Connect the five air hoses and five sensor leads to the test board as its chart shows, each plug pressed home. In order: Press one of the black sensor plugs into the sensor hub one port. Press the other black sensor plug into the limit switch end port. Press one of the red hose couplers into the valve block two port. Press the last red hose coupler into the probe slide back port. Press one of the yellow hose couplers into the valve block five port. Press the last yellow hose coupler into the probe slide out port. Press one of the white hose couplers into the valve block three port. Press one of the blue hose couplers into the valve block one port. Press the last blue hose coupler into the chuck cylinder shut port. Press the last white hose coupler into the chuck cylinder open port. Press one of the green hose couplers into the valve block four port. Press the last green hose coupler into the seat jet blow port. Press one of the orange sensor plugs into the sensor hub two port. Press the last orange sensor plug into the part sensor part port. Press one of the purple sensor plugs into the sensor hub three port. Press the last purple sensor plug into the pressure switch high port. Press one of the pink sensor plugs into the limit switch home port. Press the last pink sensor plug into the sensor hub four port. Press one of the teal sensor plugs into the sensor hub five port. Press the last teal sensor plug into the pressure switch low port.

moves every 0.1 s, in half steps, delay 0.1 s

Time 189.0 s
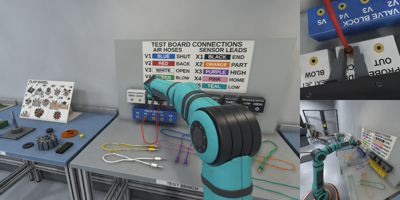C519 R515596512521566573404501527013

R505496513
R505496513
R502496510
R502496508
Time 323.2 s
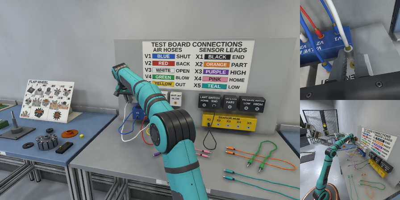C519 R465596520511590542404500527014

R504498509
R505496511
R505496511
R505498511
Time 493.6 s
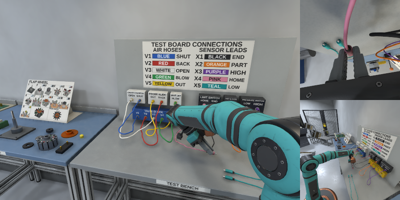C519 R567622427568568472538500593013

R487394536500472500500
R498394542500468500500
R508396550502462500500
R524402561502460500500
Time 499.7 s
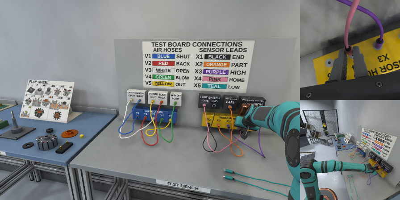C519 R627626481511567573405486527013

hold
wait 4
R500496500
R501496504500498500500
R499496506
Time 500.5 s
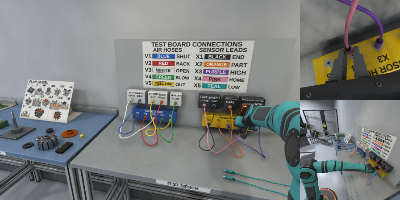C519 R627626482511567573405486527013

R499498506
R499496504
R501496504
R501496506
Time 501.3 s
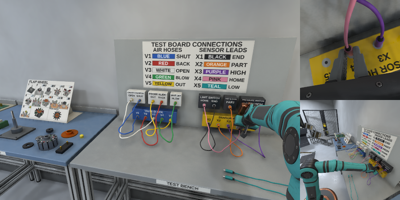C519 R628626484510568573404486526013

R502496508
R502496508
R502496508
R502496508
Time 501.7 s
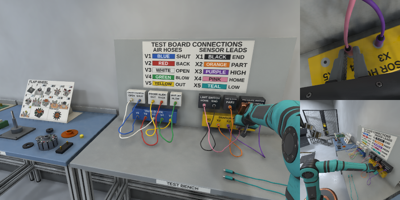C519 R628626485510568572404486526013

R502496510
R502498510
R502498508
R502498508
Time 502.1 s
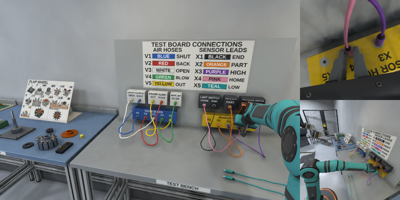C519 R628626486510568572404486526013

R502498510
hold
R500498498502500500500
hold
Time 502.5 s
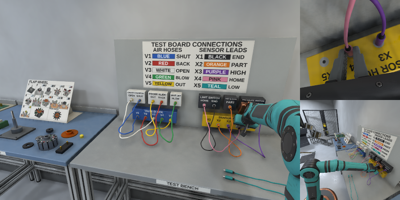C519 R628626486509569572404486526013

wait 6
R500496498
R499496496
hold
R499498494
R498498492
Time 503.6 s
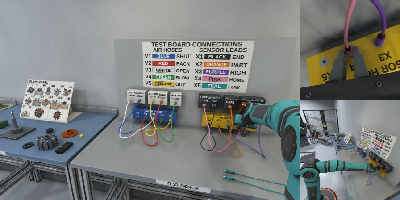C519 R628626486509568573404486525013

hold
R500496498
hold
hold
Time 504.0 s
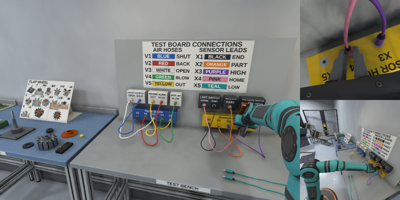C519 R628626486509568573404486525013

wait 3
R500496498502500500514
R500498498502500500512
R500498500
hold
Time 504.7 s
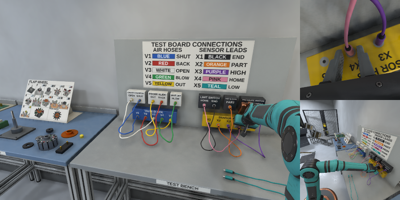C519 R628626486509567573404486525025

hold
hold
R497496497
R496492491
R496484480
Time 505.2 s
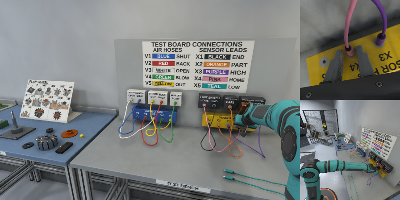C519 R628626487509567573404486525025

R493476469
R493468459
R492462455
R495462456
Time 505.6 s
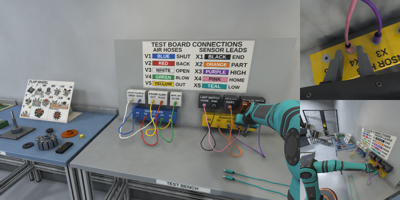C519 R627623482509567573404486525025

R496472470
hold
hold
hold
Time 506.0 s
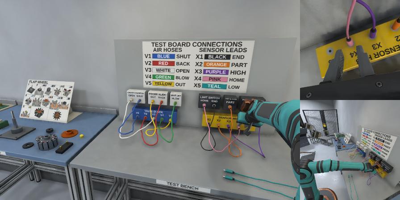C519 R627618477509567573404486525025

hold
hold
R497480486500500498500
R496462472
R491436451499496496500
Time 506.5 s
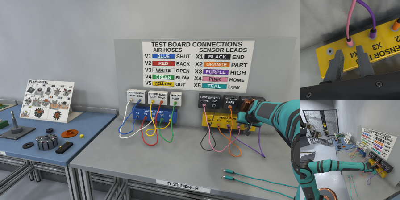C519 R627618476510567573404486525025

R488424435499494494500
R485424419498488492500
R480438410498482490500
R477462409500474490500
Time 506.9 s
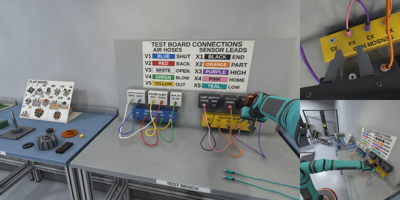C519 R625606466509568573403489522025

R474482411501466492500
R475498420501460494500
R476500431500458494500
R479500442500458494500
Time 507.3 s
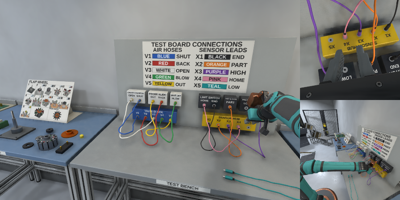C519 R620601449497567574400495500025

R478496446500458494500
R481496449503456496500
R484494450503456496500
R485494450502456499500
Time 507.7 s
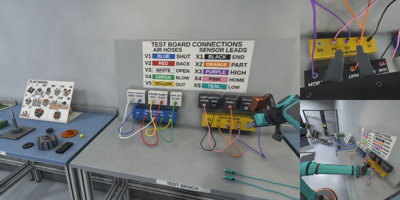C519 R617601440482567572403499477025

R481496446501458498500
R475502443501458498500
R467510441501458498500
R462518442500456500500
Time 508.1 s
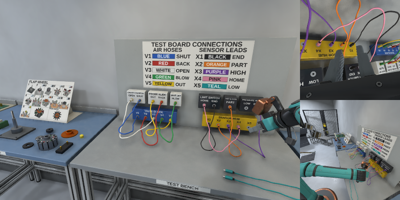C519 R614601431465566566412501453025

R456528443499456502500
R451538449499456502500
R447544449499456501500
R441552451499456501500
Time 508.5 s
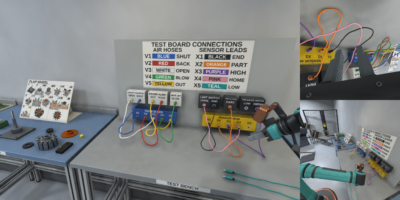C519 R606606420447566554430502429025

R437560451498458501504
R434572454498458501500
R436580460498460501497
R445580471498468501500
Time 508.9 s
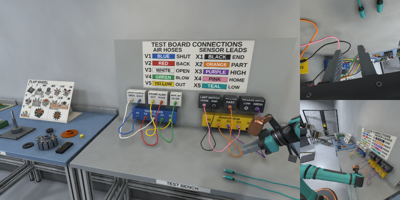C519 R595618412435566538450502413028

R459570484498478501500
R470554491498488501500
R481540495498492501500
R489522498
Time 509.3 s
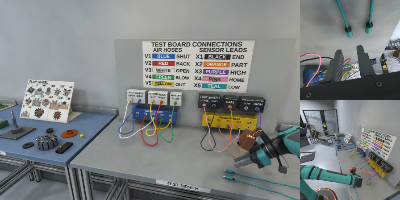C519 R588629409430565529462501408026

hold
R497500499
hold
hold
R498504501500502500500
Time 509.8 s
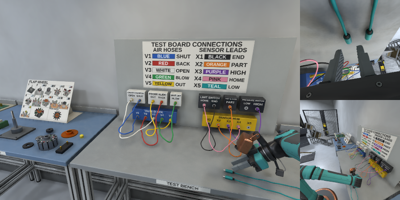C519 R586632409430565528463500407026

R494508502500504500500
R491516503500506500500
R488518502500506500500
R489522500
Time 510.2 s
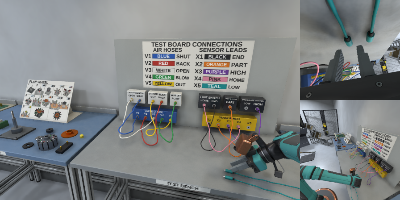C519 R585634410430565529461500408026

R491522499
R493520498
R496514500
hold
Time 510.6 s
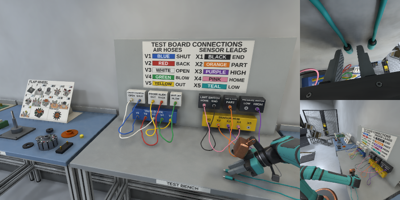C519 R584639410431565530460500408026

hold
hold
R499498498500500500474
hold
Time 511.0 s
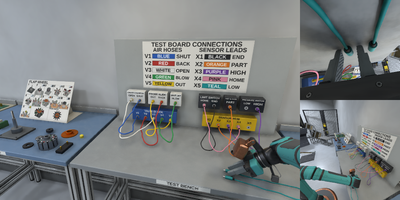C519 R584639410431565530460500408024

hold
hold
hold
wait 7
R503484503503504501500
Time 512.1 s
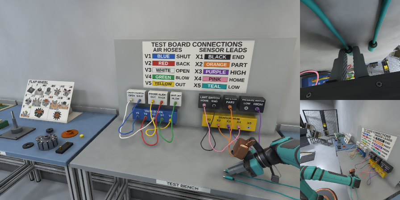C519 R584639410430565530460500408013

R512468508504510505500
R522448513503518507500
R531440518503526507500
R537436523502532505500
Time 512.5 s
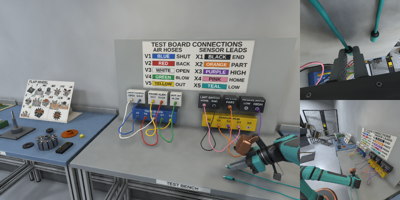C519 R587633412431563536454500411013

R539440525502538504500
R542442529500540500500
R540446534499542498500
R543450538499542496500
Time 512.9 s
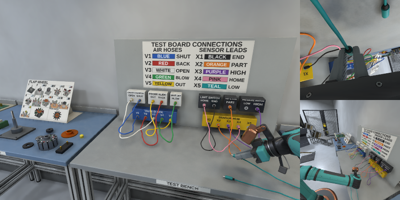C519 R594623417440562551435499424013

R545452538501542494500
R547452541502540493500
R547454544503540494500
R546454548504540493500
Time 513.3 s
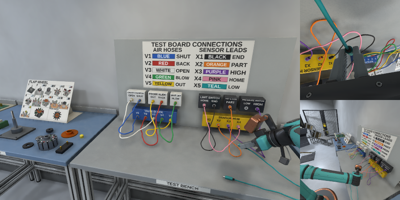C519 R603613425458563565416501445013

R545454550503542492500
R544452549504542490500
R546452548506540489500
R544454552506540487500
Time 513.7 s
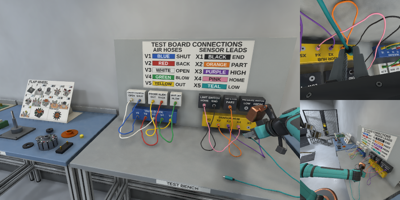C519 R610607433476564573407505465013

R543460556503540486500
R540466557502540486500
R541474556504538485500
R538480556505538483500
